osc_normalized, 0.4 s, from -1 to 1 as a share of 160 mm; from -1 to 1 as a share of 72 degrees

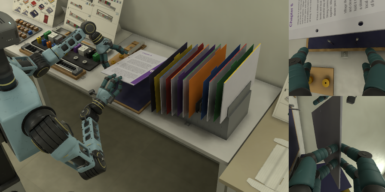R 527 82 145, 91 22 35, -36 0 93, 0, tips 19 -4 129, 19 9 132, -19 9 132, -19 -5 129. L 635 260 95, 32 -44 -84, -94 -23 -24, 112, tips 19 66 131, 19 -66 131, -19 -66 131, -19 66 131. Base. Camera -123 -1065 1211, 42 61 -67, 79 -62 -7

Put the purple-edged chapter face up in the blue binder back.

[-0.004, 0.000, -0.149, 0.031, 0.007, 0.012, 1.00, 0.000, -0.012, 0.013, 0.000, -0.004, -0.012, 0.000, -0.004, -0.011, 0.000, -0.010, 0.010, 0.000, 0.000, 0.000, 0.000, 0.000, 0.000, -1.00, 0.000, 0.000, 0.000, 0.000, 0.000, 0.000, 0.000, 0.000, 0.000, 0.000, 0.000, 0.000, 0.000, 0.000, 0.000]
